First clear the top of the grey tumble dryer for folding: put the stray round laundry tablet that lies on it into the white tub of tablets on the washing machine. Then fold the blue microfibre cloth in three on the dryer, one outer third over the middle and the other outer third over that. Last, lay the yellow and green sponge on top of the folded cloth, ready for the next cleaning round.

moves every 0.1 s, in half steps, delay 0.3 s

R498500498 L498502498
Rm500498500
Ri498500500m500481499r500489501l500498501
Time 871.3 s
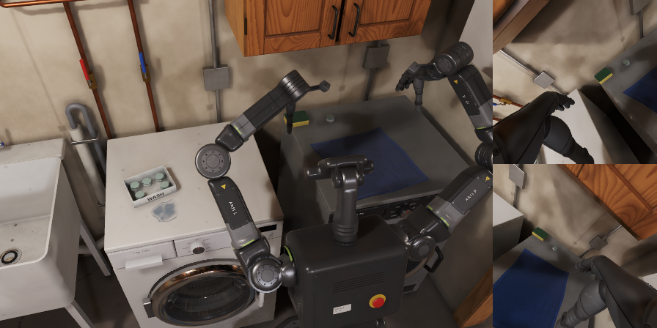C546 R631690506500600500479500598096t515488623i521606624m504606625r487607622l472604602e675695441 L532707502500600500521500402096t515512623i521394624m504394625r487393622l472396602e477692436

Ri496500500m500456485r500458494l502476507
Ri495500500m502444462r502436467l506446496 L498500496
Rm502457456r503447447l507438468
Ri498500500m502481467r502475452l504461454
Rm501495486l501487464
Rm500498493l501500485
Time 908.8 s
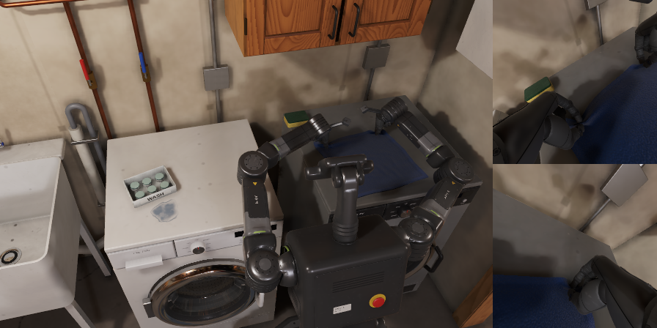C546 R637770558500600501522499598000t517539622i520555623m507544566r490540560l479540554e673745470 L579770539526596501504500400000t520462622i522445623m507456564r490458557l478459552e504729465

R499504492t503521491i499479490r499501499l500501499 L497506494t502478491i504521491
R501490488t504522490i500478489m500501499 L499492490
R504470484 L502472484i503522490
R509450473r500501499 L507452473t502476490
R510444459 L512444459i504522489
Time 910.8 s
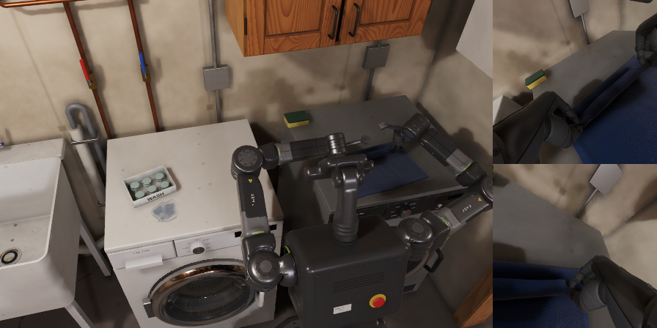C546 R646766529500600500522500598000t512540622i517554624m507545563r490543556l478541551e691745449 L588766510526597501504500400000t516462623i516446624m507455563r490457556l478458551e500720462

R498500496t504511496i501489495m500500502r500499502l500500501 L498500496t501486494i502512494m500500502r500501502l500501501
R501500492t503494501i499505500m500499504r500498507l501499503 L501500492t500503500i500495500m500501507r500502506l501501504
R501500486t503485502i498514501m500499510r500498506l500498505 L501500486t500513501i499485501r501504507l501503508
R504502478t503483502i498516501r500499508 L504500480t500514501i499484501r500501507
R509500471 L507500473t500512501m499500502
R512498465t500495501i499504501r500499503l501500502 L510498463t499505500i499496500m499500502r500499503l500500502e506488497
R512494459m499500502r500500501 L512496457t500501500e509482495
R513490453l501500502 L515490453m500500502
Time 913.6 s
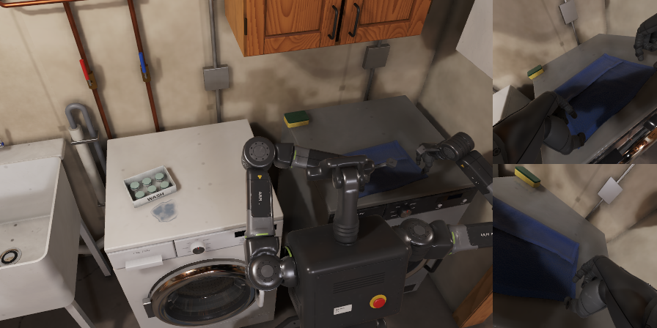C546 R658763498500600500495500600018t515524625i515570626m506544574r490540566l479539559e701745413 L598763477526597501505500400018t515476624i515430625m506456574r490460566l479461559e508707457

R498518500 L498518498
Lt500495499i501503499
Lt500490498i501509498m500500497r500500497l500500498
Lt501484496i502515496l501500497
Rt501501499 Lt501484495i502515496m500500497
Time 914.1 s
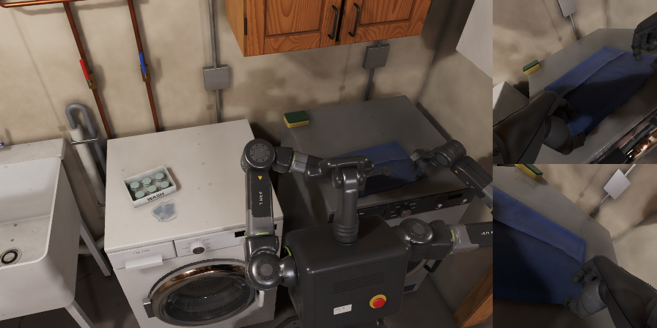C546 R657770499500600501495499600018t515524625i515570626m506544574r490540566l479539559e701744412 L597770478526596502505500400017t516475624i515430625m506456574r490460566l479461559e508710458

Lt500490498i501510498m500500497r500500497l501499497
Ri500499499 Lt499498501i500502501m500500497r500500497
Rt501502500 Lt498502502i499498502m500500497l500500498
Lt498501501i499499501m500500497r500500497l500500498
Rt500504500i500497500 L498504500t499495499i500506499m500500497l500500498
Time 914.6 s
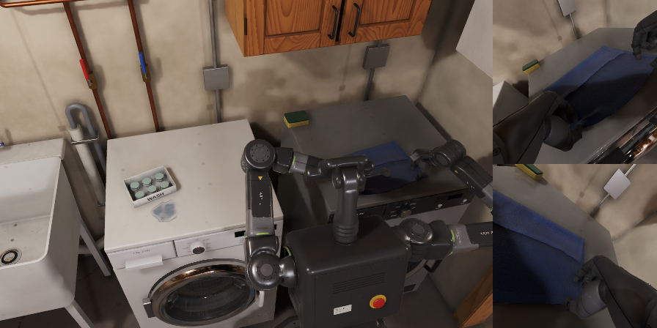C546 R657770499500600501495499600018t515524624i515569625m506544574r490540566l479539559e701744412 L598771478526596501505500400000t517462621i517443622m506456570r490460562l479460556e508710458

R498506500 L498504502t500485495i502515495r500499498l500499498
R498506502 L498504504t502479491i504521491m500499498
R498506504t500503500i500497500 L497504506t501479491i504521491m500499498r499499498l500499499
Rt500503501i500497501 L497504506t501479491l500499499
R498506502 L497504506m500499498r499499498
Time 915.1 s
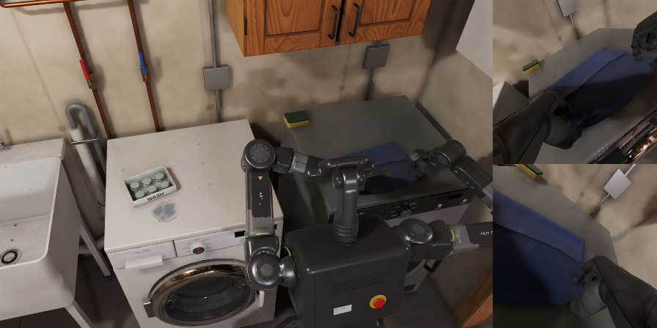C546 R657770499500600501495499600015t515526624i515567625m506544574r490540566l479539559e701744413 L598770478526596501505500400000t517461622i516443623m506456565r490459558l479460553e508710458

R500506502t500504500i500496500 Lt501478490i504521490l500499499
R500506504t500506500i500494500 L497506506t501477490i504522490r500499499
Rt500507500i500494500 L497506506r500499499
R498506502i500494500 L497504506
R498508502t501506500i501493500 L497504506e502492496
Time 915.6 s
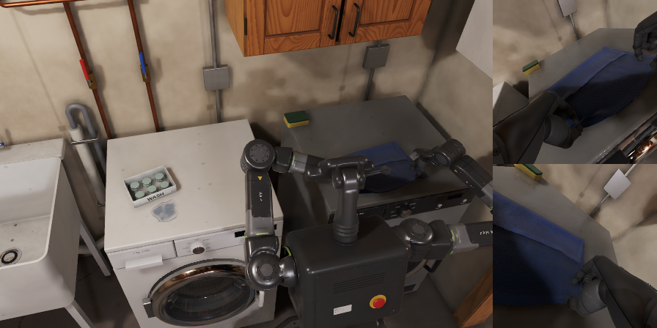C546 R657770500500600501495499600011t515528625i515563626m506544575r490540566l479539559e701744413 L597770479526596501505500400000t517461622i516444624m507455563r490458556l478458551e508711459

R498508502t501507499i501493499 L497506506i504523489e502492496
R498498504t501507499i501493499 L495496508e498496498
R495478510t500507499i501493499 L495476512i504523489e494492495
R490458523 L490456523t501476490
R484444537t500507499i501494498 L485444533
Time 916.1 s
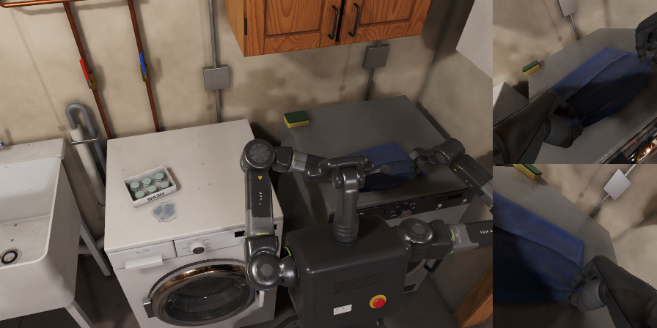C546 R657770501500600501495499600000t515535625i516555626m506544575r490540566l479539559e701744415 L597770481526596501505500400000t517461623i516444624m507455563r490457556l478458551e507710458

R479448548t500508498i501493498m500500499 L479450546
R476462558t502518494i503483494m500500497r500500498l500500499 L478462556t502476489i505524488
R475476564t503527489i505473488r500500497l501500497 L475478564
R473490568t503532485i506469484m501500497 L473490568i505525488e486508503
R473506568t503533485m501500497r500500497 L473506568
